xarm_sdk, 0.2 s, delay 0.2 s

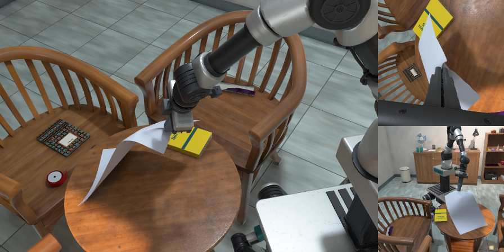R 520 -265 847, 19 -41 -89, 4 91 -41, 2. Camera 587 546 1680, -11 -69 -72, -98 19 -3
arm.set_servo_cartesian([519.6, -264.6, 847.5, -155.1, 10.8, -177.4])
arm.set_gripper_position(10)

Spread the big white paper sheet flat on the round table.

arm.set_servo_cartesian([494.6, -209.7, 776.3, -161.2, 8.8, -175.2])
arm.set_gripper_position(3)
